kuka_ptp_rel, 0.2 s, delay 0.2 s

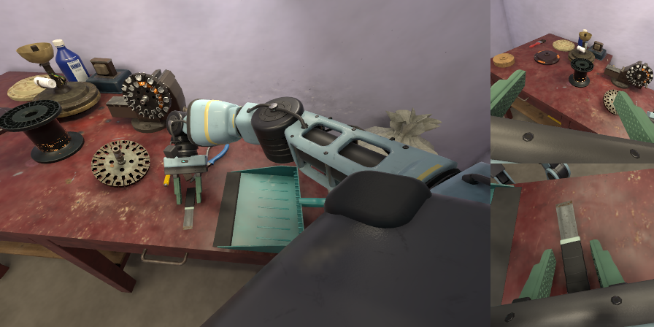R joints 106 15 -106 37 -46 96 -129, 546 -147 16, -58 40 -71, 57 82 1, 44. L joints 7 91 66 127 -95 56 24, 475 362 505, 93 -28 -26, -31 -94 -11, 110. Torso joints 380. Camera 185 -51 522, 53 -44 -73, -64 -77 0

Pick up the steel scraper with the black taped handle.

R: PTP_REL {A1 0.22, A2 0.02, A3 -0.18, A4 0.48, A5 -0.37, A6 -0.22, A7 -0.03}
R: GRIP(42.7)
